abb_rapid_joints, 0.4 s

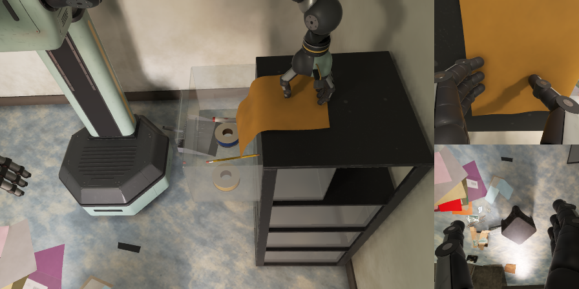R joints 121 -8 -116 70 -71 39 78, 554 77 938, 0 0 -100, 0 100 0, 126, tips 0 -75 145, 23 74 147, 0 74 147, -23 74 147. L joints -37 131 -69 64 38 55 -136, 281 815 899, 0 -3 -100, -5 -100 3, 66, tips 0 42 145, 23 -41 147, 0 -41 146, -23 -41 147. Torso joints 609. Camera 896 646 1560, -57 -7 -82, -2 100 -8
T_ROB_R: MoveAbsJ [120.6,-8.4,-116.3,70.5,-71.0,38.6,78.3], vmax, fine, tool0;
T_ROB_R: g_MoveTo 126.1;
T_ROB_R: Set_thumb [0.0,-75.3,145.1];
T_ROB_R: Set_index [23.0,73.6,146.7];
T_ROB_R: Set_middle [0.0,73.6,146.7];
T_ROB_R: Set_ring [-23.0,73.6,146.7];
T_ROB_L: MoveAbsJ [-36.5,131.4,-69.2,64.2,38.2,55.4,-135.7], vmax, fine, tool0;
T_ROB_L: g_MoveTo 65.7;
T_ROB_L: Set_thumb [0.0,42.2,145.1];
T_ROB_L: Set_index [23.0,-40.8,146.9];
T_ROB_L: Set_middle [0.0,-41.2,146.4];
T_ROB_L: Set_ring [-23.0,-41.3,146.5];
Set_torso [609.3];

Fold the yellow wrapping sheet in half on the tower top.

T_ROB_R: MoveAbsJ [120.6,-8.6,-116.4,70.2,-71.0,38.7,78.2], vmax, fine, tool0;
T_ROB_L: MoveAbsJ [-37.0,130.5,-68.7,63.1,38.1,56.3,-135.7], vmax, fine, tool0;
T_ROB_L: g_MoveTo 66.0;
T_ROB_L: Set_thumb [0.0,43.1,145.1];
T_ROB_L: Set_index [23.0,-44.4,147.7];
T_ROB_L: Set_middle [0.0,-41.6,146.5];
T_ROB_L: Set_ring [-23.0,-40.4,146.5];
